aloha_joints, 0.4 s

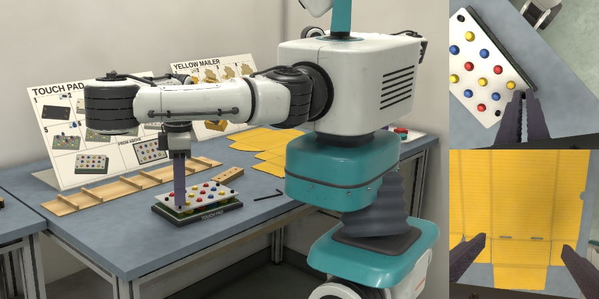R joints 102 82 -92 128 -83 97 -31, 332 -347 950, 0 0 -100, -97 23 0, 126. L joints 95 64 -99 134 88 -85 117, 327 237 884, 0 0 -100, -73 69 0, 8. Torso joints 334. Base. Camera -446 1027 1354, 60 -74 -30, -78 -63 0
[1.662, 1.108, -1.736, 2.330, 1.541, -1.487, 2.036, 0.06, 1.782, 1.439, -1.609, 2.226, -1.442, 1.690, -0.541, 0.98, 0.334, 0.000, 0.000, 0.000]

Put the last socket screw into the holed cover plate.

[1.646, 1.108, -1.745, 2.330, 1.520, -1.475, 2.038, 0.04, 1.782, 1.438, -1.609, 2.226, -1.442, 1.690, -0.541, 0.98, 0.334, 0.000, 0.000, 0.000]
